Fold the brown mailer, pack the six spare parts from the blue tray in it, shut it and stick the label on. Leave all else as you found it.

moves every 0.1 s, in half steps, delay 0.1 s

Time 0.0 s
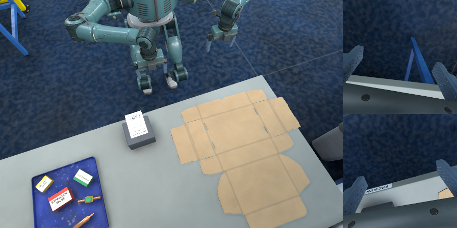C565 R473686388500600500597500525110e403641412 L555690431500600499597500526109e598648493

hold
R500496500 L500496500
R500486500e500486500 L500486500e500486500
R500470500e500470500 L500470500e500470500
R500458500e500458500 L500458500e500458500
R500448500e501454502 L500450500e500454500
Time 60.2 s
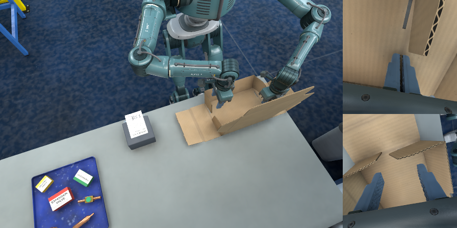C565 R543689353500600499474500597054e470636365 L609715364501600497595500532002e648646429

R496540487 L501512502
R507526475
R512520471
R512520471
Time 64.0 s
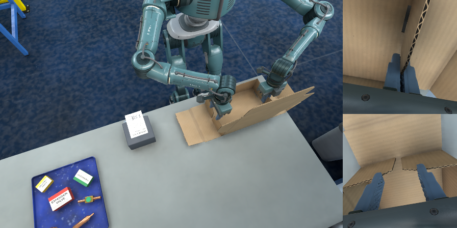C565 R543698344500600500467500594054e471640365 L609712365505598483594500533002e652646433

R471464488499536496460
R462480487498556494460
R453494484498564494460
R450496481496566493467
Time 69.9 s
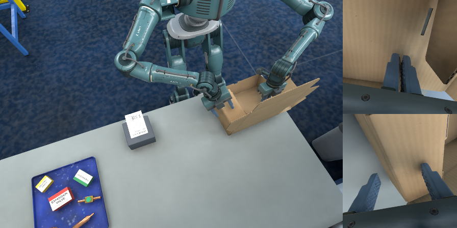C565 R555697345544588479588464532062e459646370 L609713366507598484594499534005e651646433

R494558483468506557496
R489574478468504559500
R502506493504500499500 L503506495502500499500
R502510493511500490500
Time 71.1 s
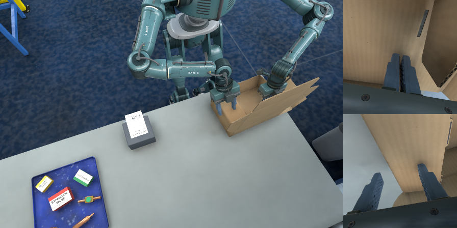C565 R556694343526589463593488535056e467643367 L611714365508598484593498535004e651646433

R500522500526490475503e456512514
R500524500529490467500
R501522502529494467500
R501518502529494472500
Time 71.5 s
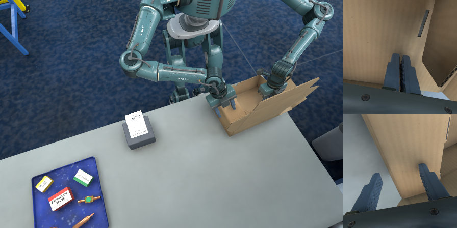C565 R556697343547586481585462536059e458646370 L611714365508598484593498536004e651646433

R501514502527494474500 L497502499499502503540
R502510499520496479500 L501502497499502503540
R502506499515498481500 L512500498501502502540
R499506498509498489500 L519496500500502500540
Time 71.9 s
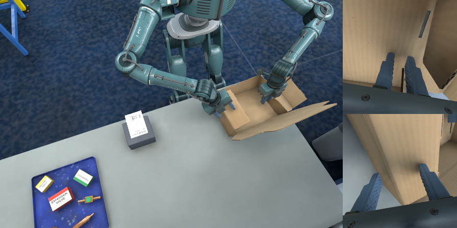C565 R557698343560580495577444532059e455649372 L611714365507598484594499535022e652646433

L523494501500500500540
L518490503500500500534
R497504499 L513482502
L504458507505498503500
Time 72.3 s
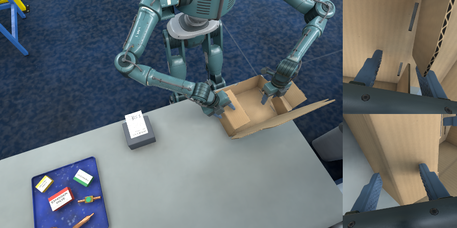C565 R557698343563577498574441531059e454651373 L615712366507598484594499534063e654645436

L500432513508496506525
L499412515511498509500
L499406517515506508500
L499428511514530506500e503462495
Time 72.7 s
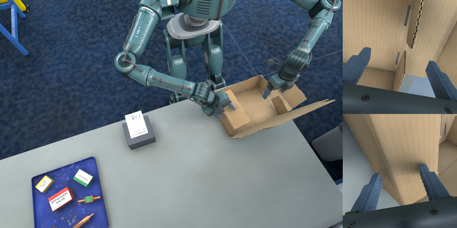C565 R557698343563578498574441531059e454651373 L615695369502600492594501534088e656638436

L501460504511554503500
L504482499509566501500
L504486499506570500500
L504490499506572500500
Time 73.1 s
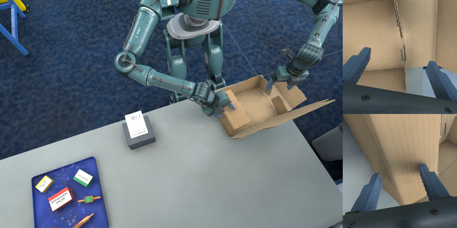C565 R557698343563578498574441531059e454651373 L615689369499600498600501498088e655635435

L503494497504572501500
L503500497503570501500
L502504499500570500500e499492498
L500506500500570500500
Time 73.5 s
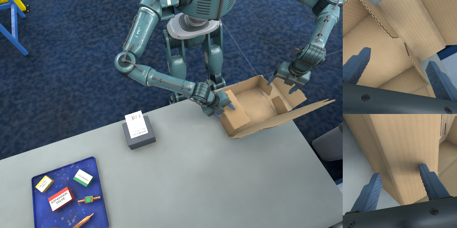C565 R557698343563578498574441531059e454651373 L616688369499600501582501443088e655634434

L500508500500570500500
L500510500500570500500
L502510499500566500500
L500506500500542500500
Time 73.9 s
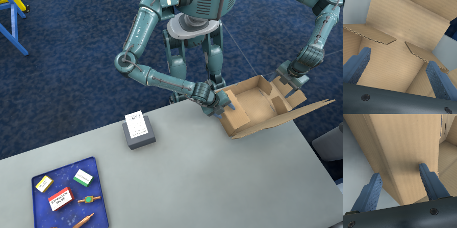C565 R557698343563578498574441531059e454651373 L616690369500600501545501411088e654634434

L500502500500516500500
hold
hold
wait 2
L500518500500500500503
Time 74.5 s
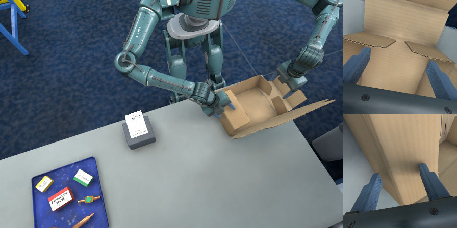C565 R557698343563578498574441531059e454651373 L616690369500600501538501408088e654634434

L498532501500502500500
L498534501
L500526500500500500491
L500518500
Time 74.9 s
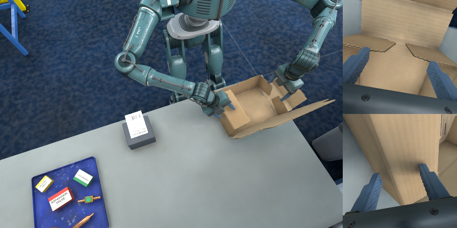C565 R557698343563578498574441531059e454651373 L616696369500600501538501407085e654637434

L500512500500500500487
L500512500
L500512500500500500490
L500514500
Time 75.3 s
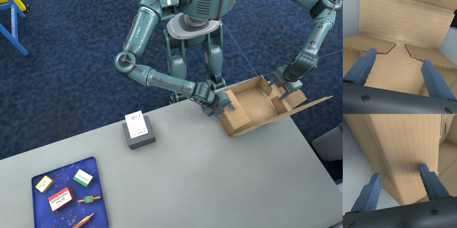C565 R557698343563578498574441531059e454651373 L616697369500600501538501407068e654637434

L501514502502500499491
L501516502
L501514502
hold
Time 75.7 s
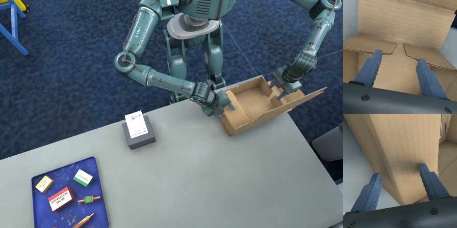C565 R557698343563578498574441531059e454651373 L616698369501600501538500407054e654638434

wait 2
L500516500503500501494
L500518500503500501489
L500520500
L502516499
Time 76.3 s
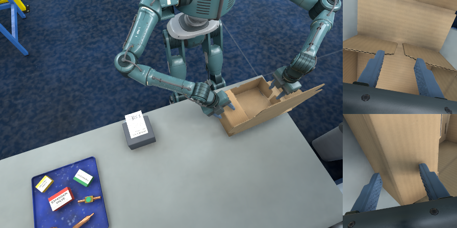C565 R557698343563578498574441531059e454651373 L616700369500600501538501407042e654639433

hold
hold
hold
R510514499490502520503
R520522498477504539500
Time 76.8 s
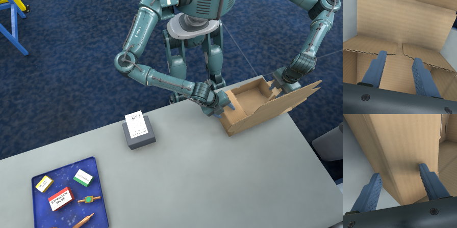C565 R557698343563578497574441531059e454651373 L616700369500600501538501407041e654639433

R522524495469506546500
R515522493465506547497 L502514499
R507524489464504550500e581474476
R505524488465502549496
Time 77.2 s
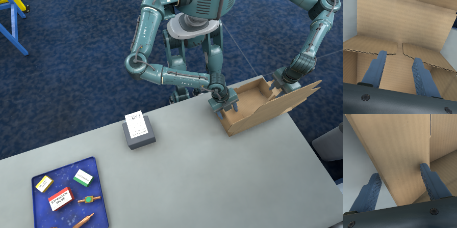C565 R560702343534591476590477537059e471646367 L616700369500600501538501407041e653639433

R498528486465502547500
R493528485467500542488
R489530487479500526500
R491532492494500508490
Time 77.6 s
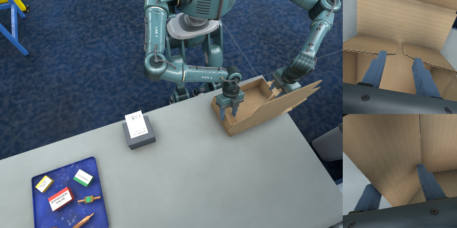C565 R559707340504588453591515537046e484644365 L616700369501600501538501407041e653639433

R488528495501500502485
R488518495503500501466
R488510495
R490508495502500499500
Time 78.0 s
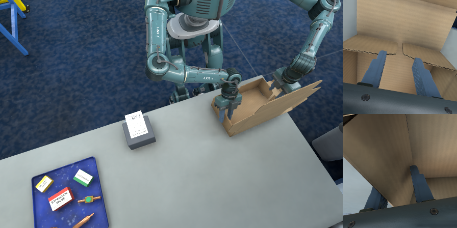C565 R556709339503588452591517537026e482645365 L616700369500600501538501407042e653639433

R492506496
R495504497
R495504497
hold
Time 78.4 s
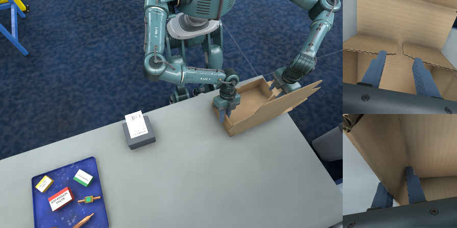C565 R556709338505588453591515538020e480645365 L616700369500600501538501407042e653639433

hold
hold
hold
R497518499502502499504
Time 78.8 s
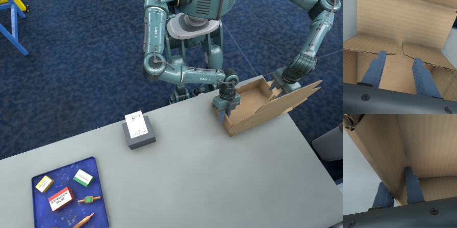C565 R556709338505588454591515538017e480645365 L616700369500600501538501407042e653639433

R497532499503502495500
R497546499503502495504e499518504
R497556499
R498554501
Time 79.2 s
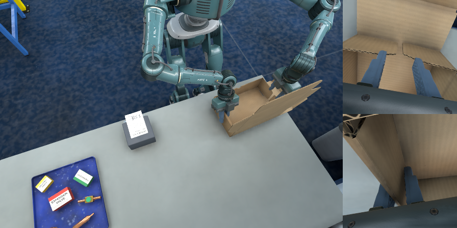C565 R556712338510589455592510538015e478647366 L616699369500600501538501407043e653639433

R501498497501500502500 L501502496
hold
L501502497
R501500502
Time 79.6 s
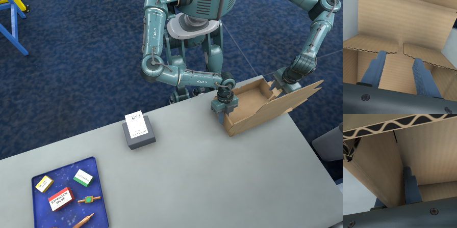C565 R556713338510589456592509539013e478647366 L616699368500600502538502407042e653639433

hold
hold
L500494500
L500486500
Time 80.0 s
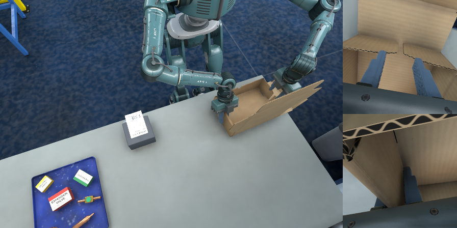C565 R556713338510589456592509538013e478647366 L616699368500600502538501407043e653639433

R500508500496498501500 L500476500
R500516500 L500476500
R499524498496498501500 L500484500
R497526499
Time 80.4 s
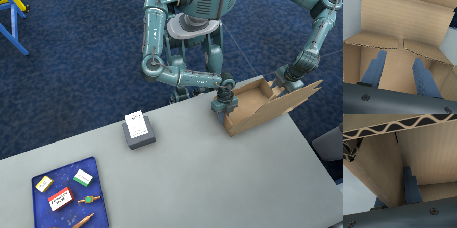C565 R556714338511589456591508540014e478648366 L616695369500600502538501407043e654637433

R497534499
R497540499
R497544499
R497548499
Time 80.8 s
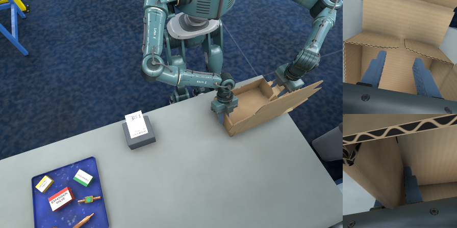C565 R556714338511589455591509539015e478648366 L616694369500600501538501407043e654637433

R497548499
hold
hold
hold
hold
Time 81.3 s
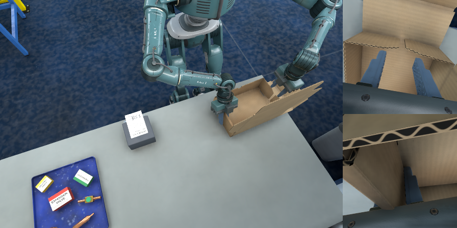C565 R556715338510589456592509539014e478649367 L616694369500600501538501407043e654637433

hold
L503502495
L504504492
L503504491
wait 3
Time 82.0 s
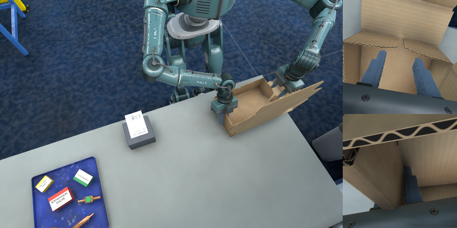C565 R556715338510589456592509539014e478649367 L616695368500600501538501407043e653637433

R500526500499500492490e490506503 L518488505500472500477
R504510501503502484500 L537476511498442501460
R504506499499500485487 L550470518497428499460
L552476523497428499465
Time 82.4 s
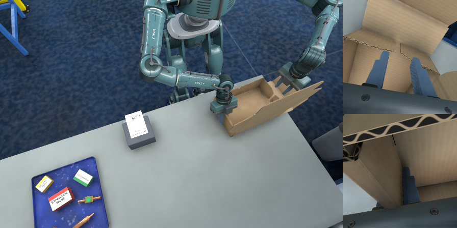C565 R557715338517590460592500538009e475648367 L622691371500600500566500425025e657635438

L554482523496428499500
L553492521496428501500
L554498523494426502500e524492547
L556500524494426500500
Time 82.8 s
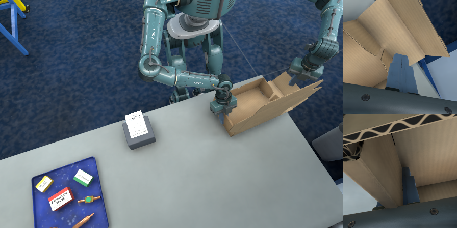C565 R557715339517590459592500538009e475648367 L632688375500600497593499462000e661635445

L558502523494428500500
L558504523494428502500
L554508523494428502500
L549516520495434504500
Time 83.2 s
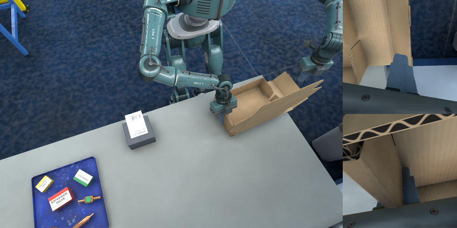C565 R557715339517590459592500538009e475648367 L646688380502600492598500521000e666634457

L544554519497458516500
L541588516496484527500
L525592511498498520500
L504572501499502509500e497516499
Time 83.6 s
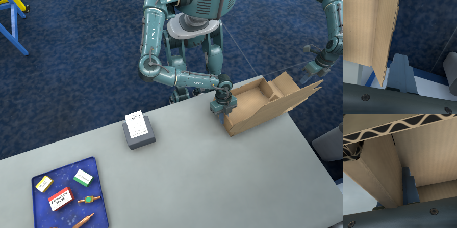C565 R557715339517590459592500539009e475648367 L653703384490599490591513539000e667639464

L495540497e498504494
L497516499e499502498
hold
hold
